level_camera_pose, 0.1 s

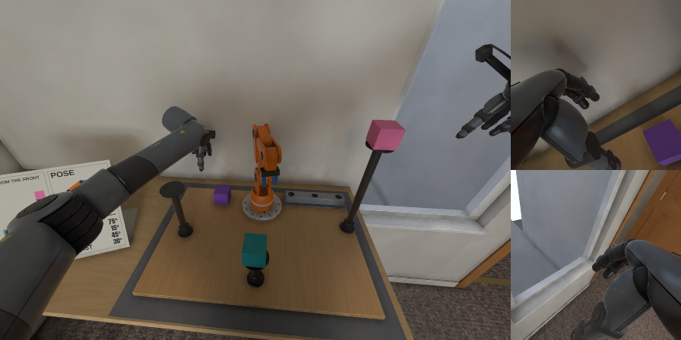R 543 223 467, -9 95 28, 95 0 30, 82, tips 17 -3 124, 28 96 125, 6 96 125, -13 40 67. L -193 433 658, 2 100 -1, -1 -1 -100, 82, tips 17 2 124, 28 -96 125, 6 -96 125, -13 -40 67. Base. Head 1 36. Camera 620, 0 59 81, 100 0 0
R636556367491595528595500530082t500500500i500500500m500500500r500500500 L452608414502600499499499400082t500500500i500500500m500500500r500500500 B500500500 E500500

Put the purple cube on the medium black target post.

Ri500499500r500500499 L459617414494600500494500400082t500501500
